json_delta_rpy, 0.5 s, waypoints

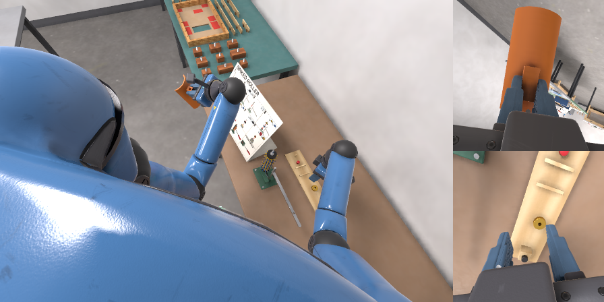R 539 -146 937, 0 1 -100, 98 -18 -1, 44. L 470 408 1200, 14 82 -56, -95 -5 -32, 17. Base. Camera 85 32 1747, 39 23 -89, 51 -86 0

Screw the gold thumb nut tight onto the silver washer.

{"right": {"position": {"x": 5.6, "y": -49.2, "z": -101.0}, "rotation": {"roll": -0.5, "pitch": 0.1, "yaw": 9.4}}, "left": {"position": {"x": -0.1, "y": 0.1, "z": 0.1}, "grip": 0.10}, "base": {"forward": 0.0, "left": -0.1, "turn_left": 0.0}}
